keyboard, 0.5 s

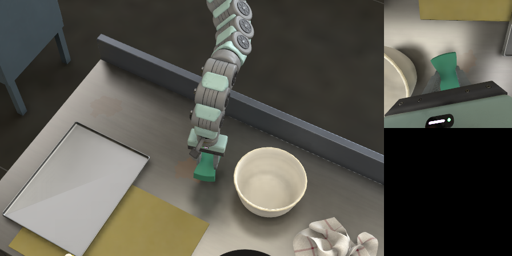R 26 1652 965, 0 100 0, -97 0 26, 42. Base. Camera 1729, -1 83 55, 100 1 0

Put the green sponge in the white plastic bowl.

> d42 r79 s39 x2
